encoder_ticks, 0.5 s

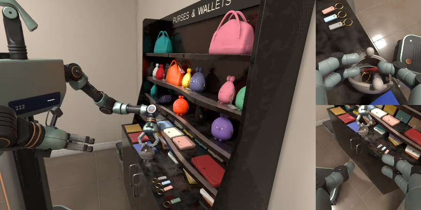R joints 36 17 99 81 -110 31, 525 -131 354, 2 83 -56, 99 7 14, 46, tips 0 -32 145, 12 31 147, -12 31 147. L joints 12 40 78 81 -87 7, 501 354 96, 17 -65 -74, -97 -25 0, 26, tips 0 23 129, 12 -21 131, -12 -21 131. Torso joints 687. Camera 945 -489 630, -40 88 -28, 91 42 1
2454,2243,3179,2970,800,2400,46,0,-32,145,12,31,147,-12,31,147,2179,2504,2938,2967,1057,2125,26,0,23,129,12,-21,131,-12,-21,131,687

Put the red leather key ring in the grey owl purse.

2453,2243,3179,2970,801,2400,46,0,-32,145,12,31,147,-12,31,147,2059,2607,3176,3056,1124,2284,39,0,30,131,12,-30,132,-12,-30,132,687
